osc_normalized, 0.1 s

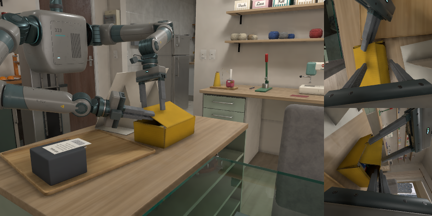R 697 -98 112, 59 77 -24, 39 -2 92, 6. L 660 -23 122, 21 -19 -96, -97 6 -23, 85. Base. Camera 1233 -872 345, -52 83 -21, 85 53 0

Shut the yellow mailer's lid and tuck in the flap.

[0.001, 0.002, 0.003, 0.000, 0.000, 0.000, 0.65, 0.000, 0.000, 0.000, 0.000, 0.000, 0.000, -0.33, 0.000, 0.000, 0.000]
